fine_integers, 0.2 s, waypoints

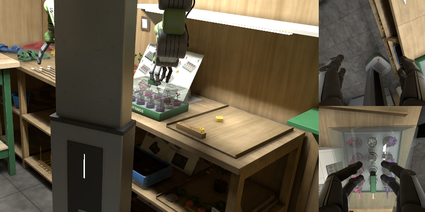R 501 -32 999, 1 0 -100, -94 35 -1, 42, tips 19 -29 147, 18 29 147, -18 29 146, -18 -29 146. L 333 462 1059, 0 0 -100, 64 -77 0, 126, tips 18 74 147, 18 -74 147, -18 -74 147, -18 74 147. Base. Camera -1144 -560 1473, 90 29 -33, 33 -94 8
50139,-3244,99916,-17902,25771,-55,4233,1866,-2903,14653,1842,2930,14677,-1842,2921,14646,-1842,-2888,14642,33282,46169,105856,29504,10716,-40,12610,1842,7400,14658,1842,-7406,14654,-1842,-7406,14654,-1842,7407,14654,0,0,0

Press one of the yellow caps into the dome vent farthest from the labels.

48929,-7732,99945,-17942,25881,5,4233,1866,-2924,14657,1842,2914,14716,-1842,2920,14646,-1842,-2909,14638,33275,46083,105900,29587,10639,-40,12610,1842,7401,14657,1842,-7407,14654,-1842,-7407,14654,-1842,7409,14653,11,-78,-5
